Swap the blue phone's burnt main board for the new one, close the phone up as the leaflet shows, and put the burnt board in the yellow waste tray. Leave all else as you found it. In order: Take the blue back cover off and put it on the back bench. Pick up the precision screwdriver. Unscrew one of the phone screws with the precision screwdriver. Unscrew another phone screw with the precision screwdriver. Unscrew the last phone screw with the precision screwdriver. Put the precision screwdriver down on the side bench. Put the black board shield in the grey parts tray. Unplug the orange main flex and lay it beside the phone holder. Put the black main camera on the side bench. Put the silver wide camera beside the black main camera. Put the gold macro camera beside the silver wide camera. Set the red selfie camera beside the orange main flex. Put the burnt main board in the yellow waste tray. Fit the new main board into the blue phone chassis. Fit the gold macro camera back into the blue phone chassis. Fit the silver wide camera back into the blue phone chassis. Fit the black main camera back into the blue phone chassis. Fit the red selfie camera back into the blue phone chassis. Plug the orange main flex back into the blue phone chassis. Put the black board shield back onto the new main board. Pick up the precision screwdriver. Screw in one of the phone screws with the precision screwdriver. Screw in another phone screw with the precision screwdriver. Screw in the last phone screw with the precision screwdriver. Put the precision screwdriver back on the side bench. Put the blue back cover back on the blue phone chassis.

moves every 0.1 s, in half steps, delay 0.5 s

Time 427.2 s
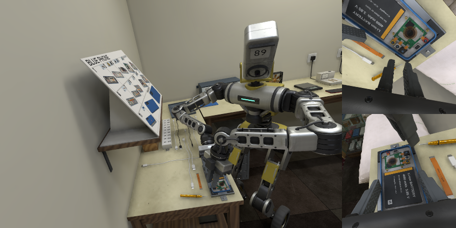C524 R525646395503556417400500496068e492613505 L517642376466593488540503408018e601585355

R499508503 L499516507498524513500
L498516505498520510500
L497512504499514507500
R500508500 L499506503500508504500
hold
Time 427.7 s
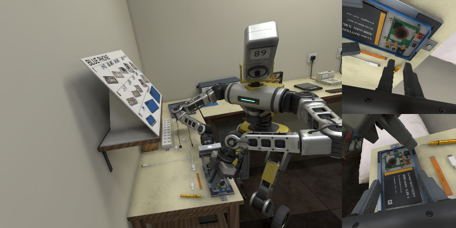C524 R525646395503556417400500496068e492614505 L517644376451587492516500401018e609587352

hold
hold
L500502500
L499504498
L497506499
